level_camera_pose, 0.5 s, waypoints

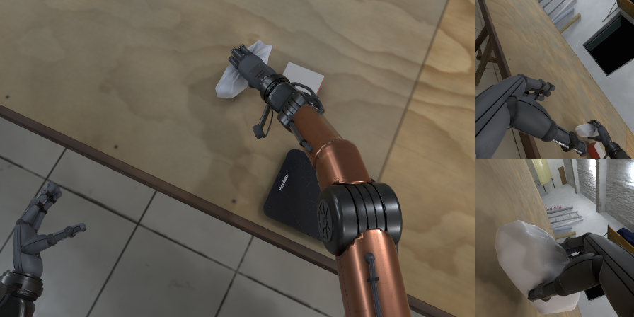R 12 898 527, -15 81 56, -66 -51 56, 56, tips 12 3 106, 17 73 106, 4 72 105, -11 71 102. L -278 712 166, 74 1 67, 65 -27 -71, 81, tips 13 10 103, 18 -89 104, 3 -89 105, -11 -90 102. Camera 978, 0 94 33, 100 0 0
R503724382485581556434449556056t500500500i500500500m500500500r500500500 L431678292574501567565473429081t500500500i500500500m500500500r500500500

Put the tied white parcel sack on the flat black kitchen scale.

R505715377485581556434449556040t501541492i500472495m500486497r500493499 L431678291
